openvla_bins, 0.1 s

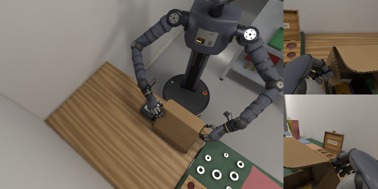R 138 108 1247, 67 61 41, -10 63 -77, 53, tips 15 13 124, 21 81 125, 4 80 125, -13 81 122, -27 83 109. L 384 227 1193, -52 -1 85, 58 -74 34, 45, tips 15 -17 124, 21 -77 125, 4 -77 126, -13 -77 121, -27 -79 109. Base. Camera 1386, -5 -44 -89

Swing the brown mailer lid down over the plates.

129 127 130 126 126 129 101 128 128 128 128 128 128 128 128 128 128 128 128 128 128 128 129 128 130 128 128 128 120 128 128 128 128 128 128 128 128 128 128 128 128 128 128 128 128 128 128
